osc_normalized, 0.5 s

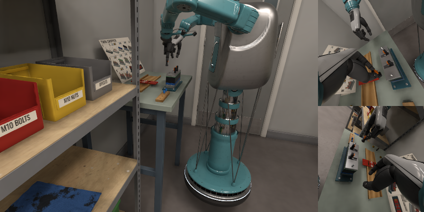R 366 -165 1021, 0 1 -100, 66 75 0, 15, tips 15 26 124, 15 68 125, 6 43 74. L 400 42 1032, 0 6 -100, -16 99 6, 1, tips 15 -35 124, 16 -57 126, 6 -45 63. Base. Camera 294 1220 1210, 11 -92 -37, -99 -13 3

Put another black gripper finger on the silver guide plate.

[0.000, 0.000, 0.000, 0.000, 0.000, 0.000, 0.69, 0.000, 0.000, 0.000, 0.000, 0.000, 0.000, 0.000, 0.000, 0.000, -0.069, -0.163, -0.084, 0.011, 0.021, -0.461, 1.00, 0.000, 0.000, 0.000, 0.000, 0.000, 0.000, 0.000, 0.000, 0.000, 0.000, 0.000, 0.000]
